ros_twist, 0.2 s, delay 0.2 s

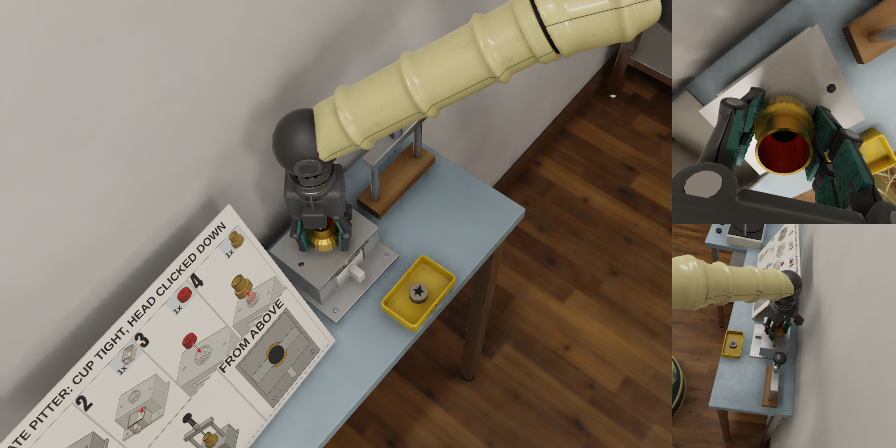R 714 259 95, 0 0 -100, -55 -83 0, 49. Camera 159 470 1118, 47 -20 -86, -52 -85 -9

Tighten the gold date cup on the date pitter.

twist: {linear: {x: 0.000, y: 0.000, z: 0.000}, angular: {x: 0.00, y: 0.00, z: 0.00}}
gripper: {position: 0.064}
